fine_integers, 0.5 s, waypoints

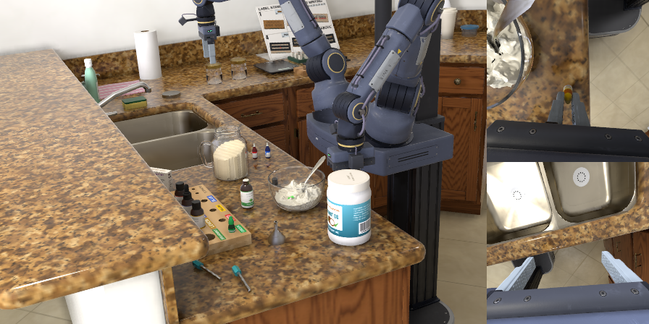R 357 -550 239, 0 0 -100, -17 -99 0, 110. L 349 395 49, -1 -1 -100, -98 19 0, 12. Base. Camera 1157 1656 732, -35 -86 -37, -91 40 -7
35685,-54969,23927,31270,-2677,-66,11000,34850,39536,4874,19924,-24178,40,1177,0,0,0

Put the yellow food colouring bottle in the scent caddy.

35758,-54864,23960,31261,-2676,-69,11000,34997,39734,7984,19138,-24757,89,0,4,17,2
